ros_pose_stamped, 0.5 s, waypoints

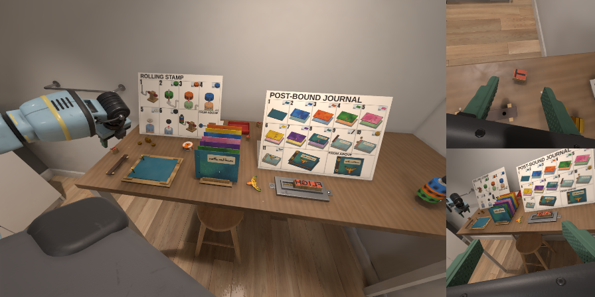R 295 -318 320, 62 73 -28, 71 -68 -21, 110. L 411 695 76, -3 58 -82, 100 4 -1, 60. Base. Head 30 40. Camera 187 43 464, 67 38 -64, 50 -87 0
right_pose: {position: {x: 0.2950, y: -0.3185, z: 0.3197}, orientation: {x: -0.758, y: -0.256, z: -0.514, w: 0.310}}
right_gripper: {position: 0.1100}
left_pose: {position: {x: 0.4106, y: 0.6951, z: 0.0764}, orientation: {x: -0.662, y: -0.686, z: -0.205, w: 0.223}}
left_gripper: {position: 0.0599}
base: {forward: 0.0000, left: 0.0000, turn_left: 0.000}
head: {pan: 0.524, tilt: 0.695}

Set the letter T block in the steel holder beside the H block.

right_pose: {position: {x: 0.2954, y: -0.3186, z: 0.3195}, orientation: {x: -0.758, y: -0.256, z: -0.514, w: 0.310}}
left_pose: {position: {x: 0.4094, y: 0.6996, z: 0.0637}, orientation: {x: -0.660, y: -0.687, z: -0.205, w: 0.223}}
base: {forward: 0.0000, left: 0.0001, turn_left: 0.000}
head: {pan: 0.523, tilt: 0.696}
